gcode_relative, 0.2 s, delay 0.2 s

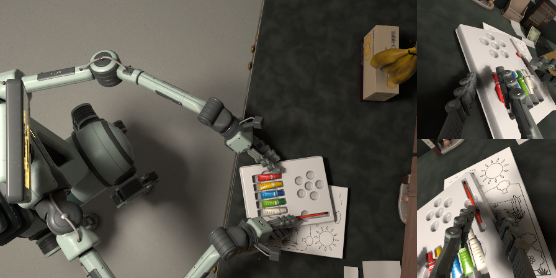R 568 -578 54, 67 -34 -66, -74 -40 -54, 39. L 645 -410 51, 32 -83 -45, -52 -56 65, 34. Camera 444 -380 1094, 8 12 -99, 82 -57 0

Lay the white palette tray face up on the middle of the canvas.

T1 G91 G1 X-2.7 Y-4.9 Z0.0 A0.0 B0.0 C0.0 S37.1
T2 G91 G1 X3.0 Y4.7 Z-0.1 A0.0 B0.0 C0.0 S32.7
